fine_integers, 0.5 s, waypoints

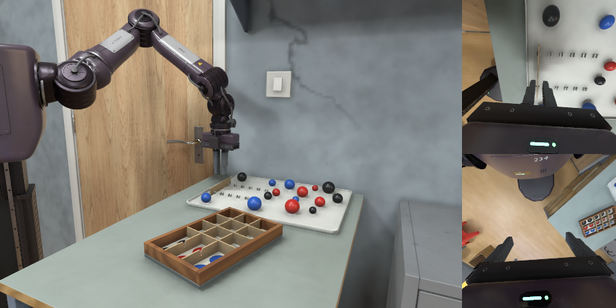R 307 17 470, 0 0 -100, 0 100 0, 110. L 108 625 72, 0 -1 -100, 82 57 0, 14. Base. Camera 1013 221 336, -88 43 -21, 44 90 1
30717,1671,46987,2,-31385,5,11000,10809,62520,7195,14456,27827,-81,1387,0,0,0

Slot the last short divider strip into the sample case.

30716,1655,46981,2,-31398,-6,11000,10081,62961,5583,13758,28254,-37,1387,0,-6,0
